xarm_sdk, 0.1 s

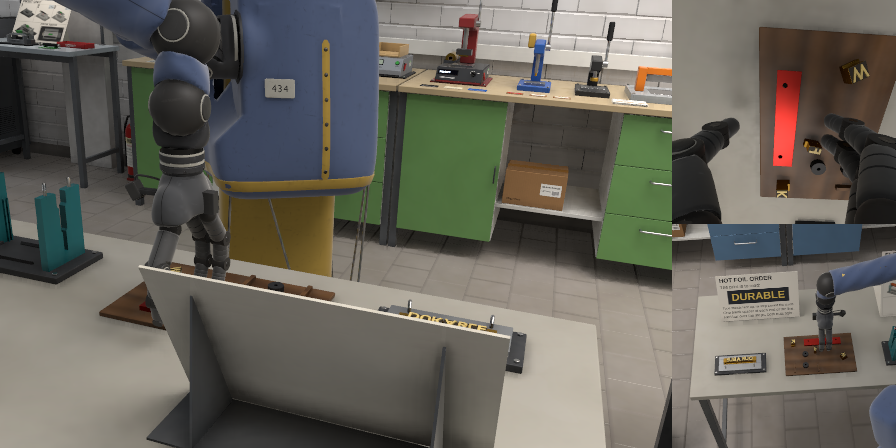R 716 -289 932, 0 1 -100, -83 55 0, 110, tips 0 -71 177, 15 62 178, -15 63 178. Base. Camera 1599 -323 1358, -90 26 -35, 26 97 4
arm.set_servo_cartesian([716.3, -289.3, 931.9, 179.9, 0.3, -123.7])
arm.set_gripper_position(616)
arm.move_thumb(0.0, -70.7, 176.9)
arm.move_index(15.2, 61.8, 177.9)
arm.move_middle(-15.2, 62.5, 178.2)
base.move(0.0, 0.0, 0.0)

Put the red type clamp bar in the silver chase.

arm.set_servo_cartesian([716.2, -288.9, 932.1, 180.0, 0.0, -123.9])
arm.set_gripper_position(516)
arm.move_thumb(0.0, -62.7, 176.9)
arm.move_index(15.2, 49.9, 177.9)
arm.move_middle(-15.2, 50.7, 178.2)
base.move(0.0, -0.1, 0.0)
